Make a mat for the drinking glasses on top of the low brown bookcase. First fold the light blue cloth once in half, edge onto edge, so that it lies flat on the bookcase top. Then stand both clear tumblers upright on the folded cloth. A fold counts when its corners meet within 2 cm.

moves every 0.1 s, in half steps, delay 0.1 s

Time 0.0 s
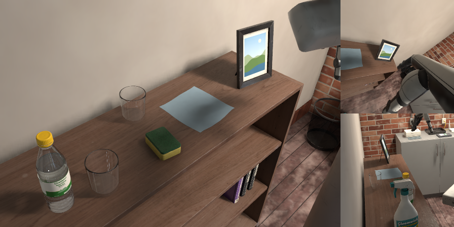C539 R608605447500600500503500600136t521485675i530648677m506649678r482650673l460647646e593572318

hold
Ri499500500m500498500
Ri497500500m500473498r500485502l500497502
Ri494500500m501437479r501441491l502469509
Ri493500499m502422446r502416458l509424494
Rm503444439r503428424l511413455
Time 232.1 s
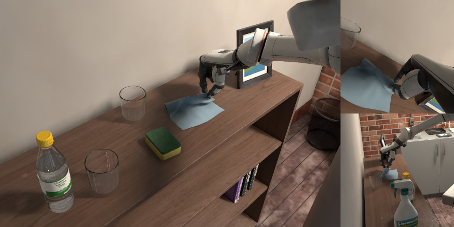C539 R539661486492599513447485584004t521548676i522586678m509561600r486557589l470556582e595567360

Rm500500503r500500503l500500502
Ri500499500
R502494499
R502486499499500498500
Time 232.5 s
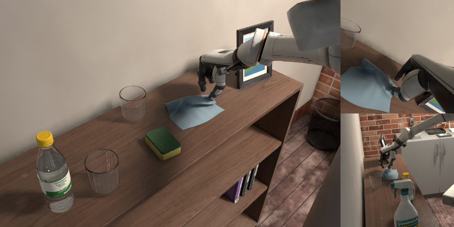C539 R539661486492599513447485584011t521544677i522589678m509561605r486557594l470556585e595567360

R500472500496500498500
R500460500492500497500
R495458497490498495500t500496500i499505500
R484462490492498494500t500495500
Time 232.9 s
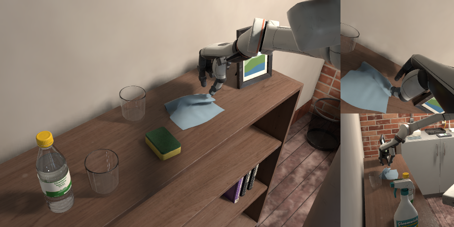C539 R539653486494600508446490584011t521543677i522590678m509561605r486557594l469556585e595567360

R471472483492498494500
R460484476493498495500
R455492473495496497500
R455494473495496497500
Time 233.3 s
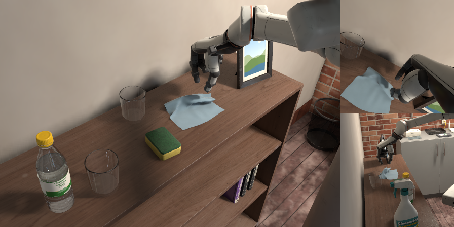C539 R530649481498600503445497583018t521539677i521593678m509562605r486557594l469556585e594567361

R460494476
R473498481497498500500
R485498489497498500500
R495496494
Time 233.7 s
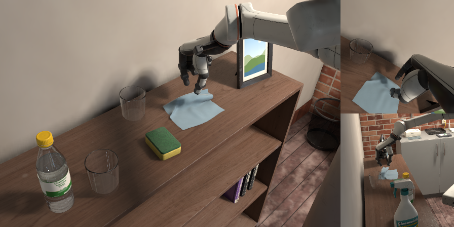C539 R524649477500600501443500582018t521539677i521593678m509562605r486557594l469556585e592567361

R500496497
hold
hold
hold
R503502497
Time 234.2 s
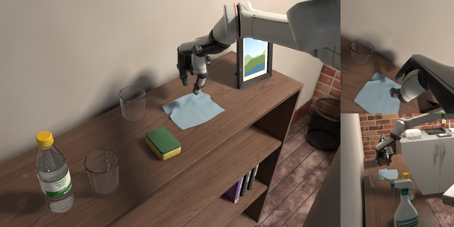C539 R524649477500600500443500582018t521539677i521593678m509562605r486557594l469556585e592567361

R506514495
R509526492500502500500
R512538489
R514546488500502500500
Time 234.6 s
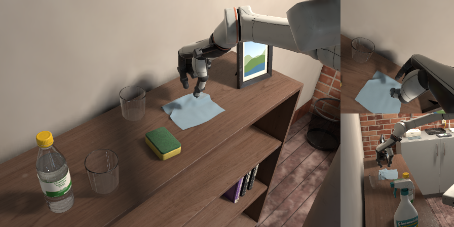C539 R525653476500600500444500583018t521539677i521593678m509562605r486557594l469556585e593567361

R514544488
R511534491500502500500
R508518493
R503504497
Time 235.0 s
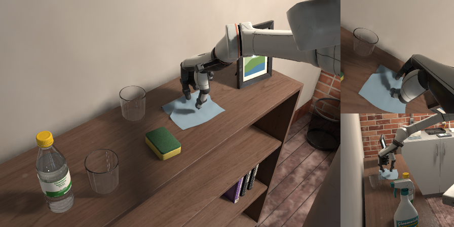C539 R527662474500600500445500584018t521539677i521593678m509562605r486557594l469556585e593567361

hold
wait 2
R503500497
R503504497499500498500
R502506499
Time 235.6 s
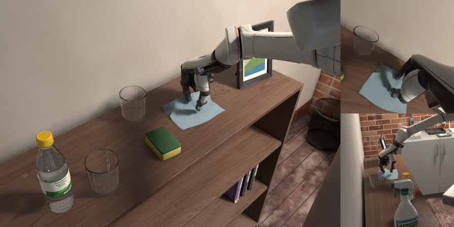C539 R527662474500600500445500584018t521539677i521593678m509562605r486557594l469556585e593567361

R502506499
R502504499
R503504497
R503504497
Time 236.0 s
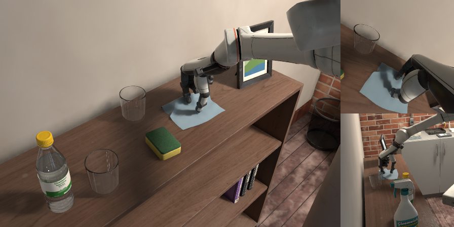C539 R527664474501600499445501584018t521539677i521593678m509562605r486557594l469556585e592567361

R502504499
R503504500
R502506499
R502498499i500502500
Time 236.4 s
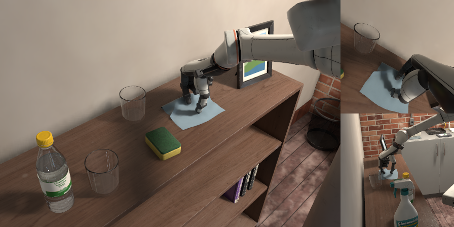C539 R527665474500600500445501584017t521539677i522592678m509562605r486557594l469556585e592567362

hold
Ri500502500
hold
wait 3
R503502497i499501500
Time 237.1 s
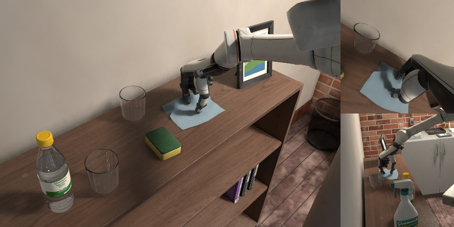C539 R527665474501600499445501584018t521539677i522594678m509562605r486557594l469556585e592567362

R503504497
R503506497
hold
hold
hold
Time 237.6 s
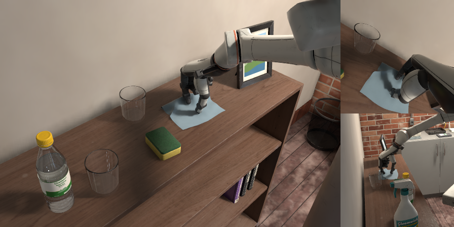C539 R527665474500600500445500583018t521538677i521594678m509562605r486557594l469556585e592567361

R504508499
R504506499500500500500
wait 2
R502508499t500503500i500498500
R502510499t500510498i501491498m500500497r500501497l501500497
R501510502t501517496i502485496m500499495r500500496
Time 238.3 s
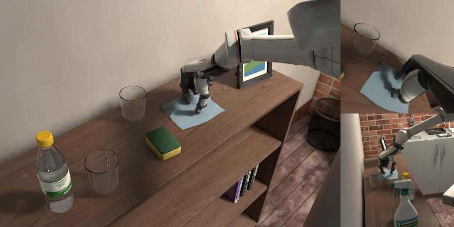C539 R527665474500600500445500583018t521538677i521593678m509562605r486557594l469556585e592567361

Rt501518496i502485496r500500496l501501496
R500510503t502516496i502488497m500500495r500500496l501501496
Rm500500495r500500496
R500508500t500504499i500498500r500500496l501501497
